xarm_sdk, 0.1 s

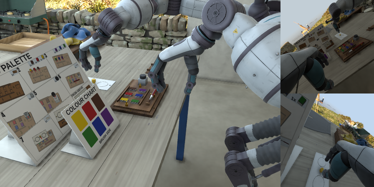R 859 148 85, -1 -1 -100, 97 -26 -1, 32, tips 21 32 153, 30 84 155, 6 85 155. L 421 443 193, -1 0 -100, -100 9 1, 59, tips 21 -18 153, 30 -98 155, 6 -98 155. Base. Camera 315 1128 540, 26 -84 -48, -96 -30 -1
right.set_servo_cartesian([859.4, 147.5, 85.0, -179.5, 0.5, 75.1])
right.set_gripper_position(231)
right.move_thumb(21.3, 31.8, 153.0)
right.move_index(29.6, 84.5, 154.7)
right.move_middle(5.7, 84.6, 154.6)
left.set_servo_cartesian([420.8, 443.0, 192.5, 179.6, -0.1, -95.1])
left.set_gripper_position(424)
left.move_thumb(21.4, -18.2, 153.4)
left.move_index(29.8, -97.8, 154.7)
left.move_middle(5.6, -98.2, 154.8)
base.move(0.0, 0.0, 0.0)

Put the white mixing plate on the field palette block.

right.set_servo_cartesian([864.6, 148.1, 49.0, -179.9, 0.3, 74.9])
right.set_gripper_position(256)
right.move_thumb(21.5, 30.3, 153.0)
right.move_index(29.6, 86.5, 154.7)
right.move_middle(5.7, 86.6, 154.6)
left.set_servo_cartesian([421.1, 442.9, 192.4, 179.6, -0.1, -95.1])
left.set_gripper_position(425)
left.move_thumb(21.7, -18.1, 153.3)
left.move_index(29.8, -98.0, 154.8)
left.move_middle(5.6, -98.3, 154.8)
